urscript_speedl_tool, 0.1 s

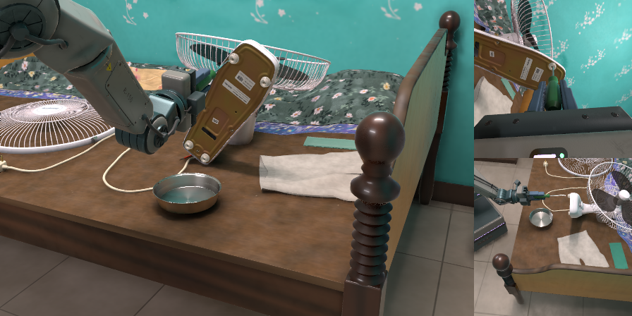R -72 248 992, 41 -14 90, 5 -98 -17, 23. Camera 1007, -1 39 92, 100 2 0

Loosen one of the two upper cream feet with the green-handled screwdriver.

speedl(in_tool([0.001, 0.005, 0.001, 0.00, -0.01, 2.22]), a=5)
rq_move(255)
